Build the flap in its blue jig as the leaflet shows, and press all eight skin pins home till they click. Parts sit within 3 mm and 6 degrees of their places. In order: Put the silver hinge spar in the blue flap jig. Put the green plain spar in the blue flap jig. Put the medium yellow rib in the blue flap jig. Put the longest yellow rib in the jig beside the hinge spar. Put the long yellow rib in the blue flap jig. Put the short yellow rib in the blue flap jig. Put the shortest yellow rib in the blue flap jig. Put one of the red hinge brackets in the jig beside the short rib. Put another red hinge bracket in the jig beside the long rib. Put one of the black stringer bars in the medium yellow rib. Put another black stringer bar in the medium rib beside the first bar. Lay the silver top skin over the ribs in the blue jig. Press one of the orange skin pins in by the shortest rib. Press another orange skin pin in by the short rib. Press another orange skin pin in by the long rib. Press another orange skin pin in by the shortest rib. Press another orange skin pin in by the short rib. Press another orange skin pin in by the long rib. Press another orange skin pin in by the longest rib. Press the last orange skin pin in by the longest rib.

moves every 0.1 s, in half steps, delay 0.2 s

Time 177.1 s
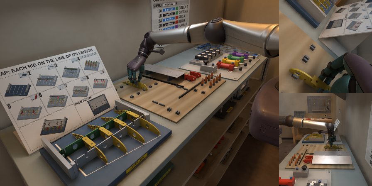C528 R490600476490599507430498429012t515532625i524558626m506559626r490540564l479539558e576535436

Rt501507498i499495498m500496498l500500498
Rt500502500i500498500m500499500r500500501l500500501
Rt500499500i500501500m500501500
Rt500498500i500504500m500504500
Rt500497500i500505500m500505500
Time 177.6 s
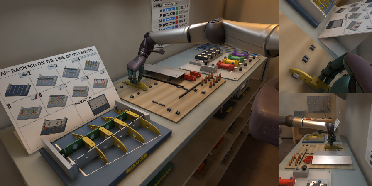C528 R490600476490599507430498429013t515531625i524559626m506560626r491540562l479539556e576535436

hold
Rt500499500i500504500r500500502l500500501
Rt500501500i499502500l500500502
Rr500500502
Rr500500502l500500502
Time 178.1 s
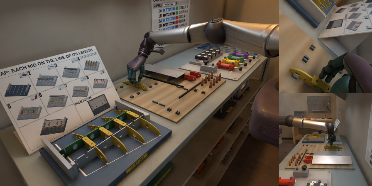C528 R490600476490599507430498429021t515528625i524565626m506565626r491540564l479539557e576535436

Ri500499500
R504496498498500500500i500499499
R504494496496500498500
hold
hold
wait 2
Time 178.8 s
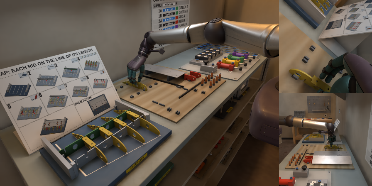C528 R490599476491599506430498429020t515529625i523564625m506565626r491540566l479539560e575535436

Rt500506499i500496500m500494499
hold
Rt500505500i500496500m500495500
Rt500499500i500496500m500501500
Rt501502499i500499500m500499499
Rt501507498i500499499m500497498r500500499l500500499
